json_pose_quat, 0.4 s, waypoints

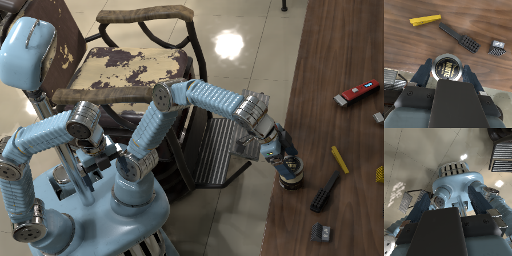R 307 60 173, 0 0 -100, 0 -100 0, 94. L 514 521 86, 30 34 -89, 74 -67 0, 75. Camera 1297 -57 1283, -65 26 -72, 50 85 -15
{"right": {"position": [0.307, 0.060, 0.173], "rotation": [0.000, 1.000, 0.000, 0.000], "gripper": 0.094}, "left": {"position": [0.514, 0.521, 0.086], "rotation": [0.095, -0.889, -0.394, -0.213], "gripper": 0.075}}

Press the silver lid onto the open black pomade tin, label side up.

{"right": {"rotation": [-0.001, 1.000, 0.000, 0.001]}, "left": {"position": [0.512, 0.522, 0.064], "gripper": 0.065}}
